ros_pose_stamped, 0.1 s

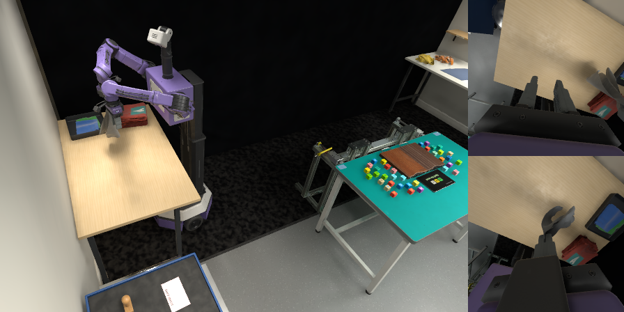R 422 12 1210, 0 0 -100, 55 -84 0, 2. L 452 233 1227, 0 0 -100, 10 -99 0, 34. Base. Camera 761 1651 2219, -47 -60 -65, -83 56 8
right_pose: {position: {x: 0.4218, y: 0.0119, z: 1.2099}, orientation: {x: -0.958, y: -0.285, z: -0.001, w: 0.001}}
right_gripper: {position: 0.0019}
left_pose: {position: {x: 0.4520, y: 0.2333, z: 1.2268}, orientation: {x: 0.999, y: 0.052, z: 0.002, w: 0.001}}
left_gripper: {position: 0.0339}
base: {forward: 0.0000, left: 0.0000, turn_left: 0.000}

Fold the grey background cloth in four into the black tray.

right_pose: {position: {x: 0.4220, y: 0.0125, z: 1.2098}, orientation: {x: -0.959, y: -0.283, z: 0.000, w: -0.001}}
right_gripper: {position: 0.0000}
left_pose: {position: {x: 0.4522, y: 0.2338, z: 1.2267}, orientation: {x: 0.999, y: 0.047, z: 0.003, w: 0.003}}
